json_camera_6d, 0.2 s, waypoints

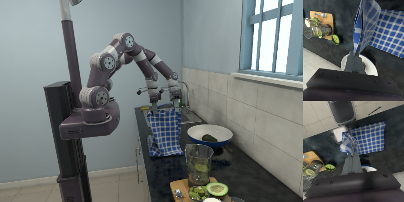R 23 69 1167, 10 96 25, -3 -25 97, 4. L 161 61 1186, 11 97 -20, -10 22 97, 4. Camera 1513, -6 -97 -24
{"right": {"position": [0.023, 0.069, 1.167], "rotation": [-0.994, 0.106, -0.004, -0.030, -0.248, 0.968], "gripper": 0.004}, "left": {"position": [0.161, 0.061, 1.186], "rotation": [-0.989, 0.085, -0.124, -0.103, 0.216, 0.971], "gripper": 0.004}}

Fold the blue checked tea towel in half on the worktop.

{"right": {"position": [0.025, 0.062, 1.140], "rotation": [-0.995, 0.099, -0.015, -0.038, -0.238, 0.971], "gripper": 0.000}, "left": {"position": [0.162, 0.055, 1.160], "rotation": [-0.989, 0.084, -0.123, -0.102, 0.219, 0.970], "gripper": 0.000}}
